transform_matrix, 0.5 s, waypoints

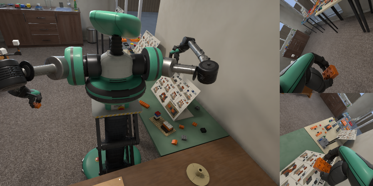R 234 -475 350, -4 -16 -99, 95 30 -9, 26, tips 15 26 124, 24 66 126, 6 67 125, -10 42 57, -22 41 51. L 142 489 133, 6 21 -98, -92 39 3, 25, tips 16 -26 124, 24 -66 125, 7 -66 125, -10 -43 56, -22 -42 51. Base. Camera -756 126 884, 75 -27 -60, -26 -96 11
right matrix: -0.307 0.951 -0.039 0.234 0.941 0.298 -0.159 -0.475 -0.140 -0.085 -0.987 0.350; gripper: 0.026; thumb: 0.015 0.026 0.124; index: 0.024 0.066 0.126; middle: 0.006 0.067 0.125; ring: -0.010 0.042 0.057; little: -0.022 0.041 0.051
left matrix: -0.389 -0.920 0.055 0.142 -0.897 0.392 0.206 0.489 -0.211 0.030 -0.977 0.133; gripper: 0.025; thumb: 0.016 -0.026 0.124; index: 0.024 -0.066 0.125; middle: 0.007 -0.066 0.125; ring: -0.010 -0.043 0.056; little: -0.022 -0.042 0.051
base: 0.000 0.000 0.000

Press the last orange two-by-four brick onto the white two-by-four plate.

right matrix: -0.309 0.950 -0.037 0.233 0.941 0.299 -0.158 -0.475 -0.139 -0.084 -0.987 0.350; gripper: 0.011; thumb: 0.018 0.056 0.113; index: 0.022 0.049 0.120; middle: 0.006 0.053 0.119; little: -0.021 0.040 0.052
left matrix: -0.389 -0.919 0.055 0.142 -0.897 0.392 0.205 0.489 -0.210 0.030 -0.977 0.133; gripper: 0.011; thumb: 0.019 -0.056 0.112; index: 0.022 -0.052 0.120; middle: 0.006 -0.050 0.119; ring: -0.010 -0.043 0.055; little: -0.021 -0.041 0.052
base: 0.000 0.002 -0.035
